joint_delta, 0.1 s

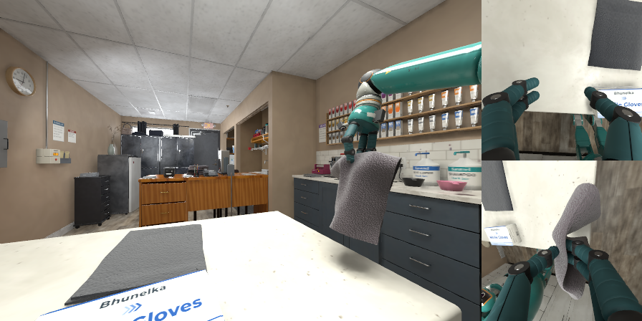R joints 89 79 -62 53 -67 106 -89, 499 -465 1116, -1 35 -94, 0 -94 -35, 3, tips 0 -12 147, 12 7 148, -12 9 148. L joints 84 75 -47 104 -92 98 -42, 498 291 1115, 29 1 -96, 1 -100 0, 70, tips 0 44 146, 12 -42 147, -12 -43 147. Torso joints 481. Head -20 0. Camera 192 -30 1110, 94 -33 1, -33 -94 0

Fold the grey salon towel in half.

R508512504515502500507497t500516494i500488495m500487494 L506508509509504504505499t500500500i500500500m500500500 T497
